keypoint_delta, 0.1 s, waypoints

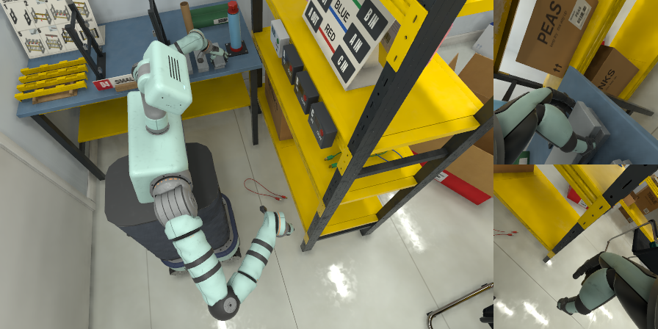R 80 1115 326, -32 94 -8, 92 33 22, 25, tips 13 13 105, 13 66 105, 5 36 63. L -187 998 1207, -6 97 25, -97 0 -23, 51, tips 13 -7 105, 18 -71 105, 4 -70 105. Base. Camera 1829, -4 86 50, 100 5 0

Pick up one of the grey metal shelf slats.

R500500499500500501500500501t500500500i500500500m500500500 L506501476515500506486499499t501484499i500510499m500506499 B500499500
